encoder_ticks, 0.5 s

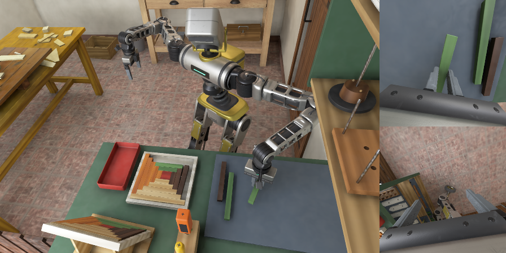R joints 90 120 -76 131 -81 100 -108, 199 -453 175, 0 0 -100, -87 -50 0, 110. L joints 82 104 -92 116 -93 80 30, 281 473 73, 0 0 -100, 29 -96 0, 21. Torso joints 430. Base. Camera 828 750 1049, -44 -53 -72, -71 70 -8
3071,3413,1180,3535,1127,3191,815,110,2985,3228,998,3371,994,2962,2386,21,430,0,0,2048

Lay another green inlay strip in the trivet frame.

3071,3414,1180,3535,1127,3191,815,110,2961,3048,1032,3457,965,2985,2421,12,430,0,0,2048
